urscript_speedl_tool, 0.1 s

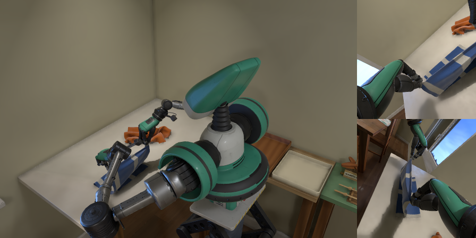R -164 919 1295, -13 99 -9, -83 -16 -54, 0, tips 14 43 125, 25 53 127, 5 47 126, -10 43 56, -22 42 51. L -311 908 1095, -12 99 12, 70 17 -70, 0, tips 15 -39 126, 24 -50 125, 8 -49 127, -10 -43 56, -22 -42 51. Base. Camera 1072, 0 51 86, 100 0 0

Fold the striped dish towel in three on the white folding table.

speedl(in_tool([-0.073, 0.036, -0.023, 0.00, 0.00, 0.00]), a=5) # right
rq_move(255) # right
set_thumb([0.000, 0.000, 0.000]) # right
set_index([0.000, 0.000, 0.000]) # right
set_middle([0.000, 0.000, 0.000]) # right
set_ring([0.000, 0.000, 0.000]) # right
set_little([0.000, 0.000, 0.000]) # right
speedl(in_tool([-0.010, -0.093, -0.002, 0.05, -0.03, 0.04]), a=5) # left
rq_move(255) # left
set_thumb([0.000, 0.000, 0.000]) # left
set_index([0.000, 0.000, 0.000]) # left
set_middle([0.000, 0.000, 0.000]) # left
set_ring([0.000, 0.000, 0.000]) # left
set_little([0.000, 0.000, 0.000]) # left
set_base([0.000, 0.000, 0.00])
